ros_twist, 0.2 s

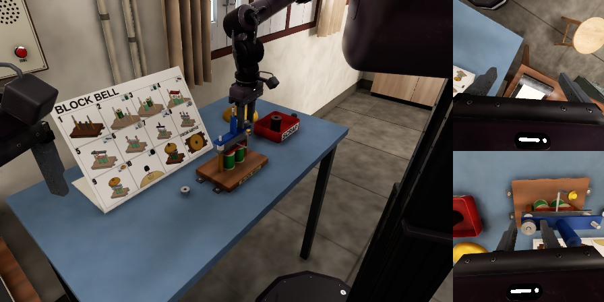R 356 -196 968, 0 0 -100, 35 94 0, 41. L 451 441 1158, 0 0 -100, 0 100 0, 110. Base. Camera 180 572 1382, 25 -79 -56, -96 -29 0

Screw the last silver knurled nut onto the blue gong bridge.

right_twist: {linear: {x: -0.001, y: 0.000, z: 0.042}, angular: {x: 0.00, y: 0.00, z: 0.26}}
right_gripper: {position: 0.016}
left_twist: {linear: {x: 0.000, y: 0.000, z: 0.000}, angular: {x: 0.00, y: 0.00, z: 0.00}}
left_gripper: {position: 0.110}
cmd_vel: {linear: {x: 0.000, y: 0.000}, angular: {z: 0.00}}
